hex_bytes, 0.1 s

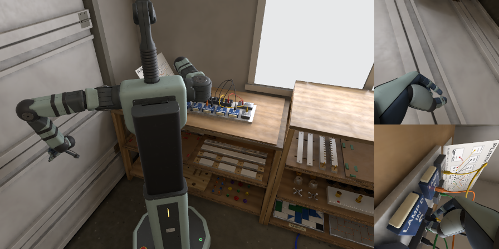R 41 908 1560, 53 67 52, -69 -2 73, 2, tips 13 29 104, 14 48 106, 5 38 53, -8 36 47. L -766 900 965, -66 66 -36, 42 -8 -91, 1, tips 13 -29 105, 13 -49 106, 5 -36 62, -8 -33 55. Base. Camera 996, -2 58 81, 100 3 0

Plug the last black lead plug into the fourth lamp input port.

800800800800800800FFF800800800800800800800800800800800800800800800800800800FDA800800800800800800800800800800800800800800800
